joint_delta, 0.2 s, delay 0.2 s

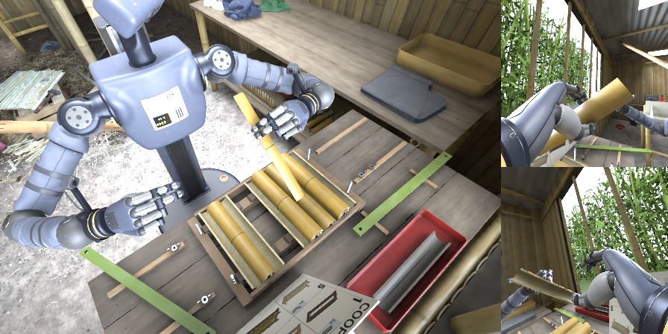R joints 39 54 -27 117 141 -21 -16, 493 -106 1118, 1 99 -16, 69 11 71, 59, tips 15 10 124, 24 84 125, 6 84 125, -10 40 66, -21 39 60. L joints 41 57 -22 113 141 -41 -16, 460 131 1117, -12 -93 -35, -59 35 -73, 44, tips 15 -17 124, 24 -76 125, 6 -76 125, -10 -42 56, -22 -42 51. Torso joints 576. Base. Camera 840 -104 1552, -55 29 -79, 54 84 -7

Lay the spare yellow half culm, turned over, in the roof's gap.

R429425602478483462521501t500500500i500500500m500501500r500500499l501500500 L612426302577363789647485t502471492i498516497m500514496r500501500l501501501 B500500500
